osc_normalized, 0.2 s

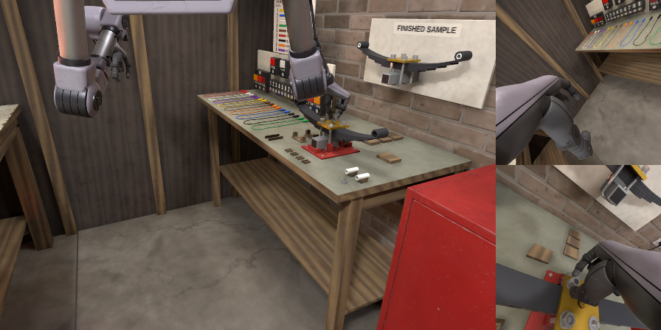R 487 -489 990, 0 1 -100, 16 -99 -1, 8, tips 13 30 124, 22 62 125, 5 44 63, -12 43 55, -28 40 51. L 441 300 1144, 0 0 -100, -100 1 0, 38, tips 15 -10 115, 24 -82 117, 5 -43 74, -11 -40 66, -27 -38 59. Base. Camera -771 -140 1353, 91 -1 -41, -1 -100 -1

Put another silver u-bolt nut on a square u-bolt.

[0.001, -0.003, 0.001, -0.013, 0.000, 0.718, 0.76, 0.000, 0.000, 0.000, 0.000, 0.000, 0.000, 0.000, 0.000, 0.000, 0.000, 0.000, 0.000, 0.000, 0.000, 0.000, 0.000, 0.000, 0.000, 0.000, 0.000, 0.000, 0.22, 0.000, 0.000, 0.000, 0.000, 0.000, 0.000, 0.000, 0.000, 0.000, 0.000, 0.000, 0.000, 0.000, 0.000, 0.000, 0.000, 0.000, 0.000]
